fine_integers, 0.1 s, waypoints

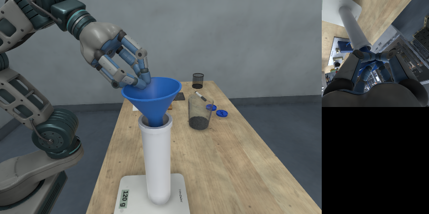R 60 -445 1278, -22 -69 -69, -12 -68 73, 2, tips 0 -11 156, 10 0 156, 0 11 156, -10 0 156. Camera -311 -481 1421, 87 -2 -50, -3 -100 -3
6016,-44480,127752,23205,-2531,-1943,230,0,-1060,15618,1017,0,15623,0,1070,15615,-1038,0,15608

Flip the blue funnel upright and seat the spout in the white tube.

5934,-44847,126098,23657,-2604,-1826,0,0,280,14885,-1313,0,14024,0,-1152,14205,1183,0,14144
